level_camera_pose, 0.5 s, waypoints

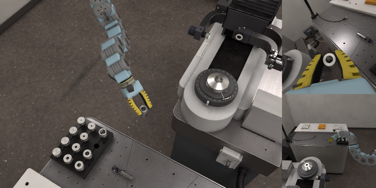R 5 1020 598, 50 64 -58, -80 10 -59, 34. Base. Camera 1167, -1 83 56, 100 1 0
R501755399550564442420510441034 B500500500

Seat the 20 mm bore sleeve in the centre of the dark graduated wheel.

R545749422568563463441519422025
